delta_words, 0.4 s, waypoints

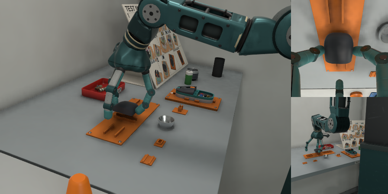R -32 261 571, -7 99 -16, 59 -9 -80, 82, tips 0 -41 152, 32 18 152, -61 35 152. Base. Camera 307, 3 38 93, 100 -8 0

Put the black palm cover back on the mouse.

R right 32 up 34 away 23 cw 11 close 15t500505499i494496498m500500500 B500500500
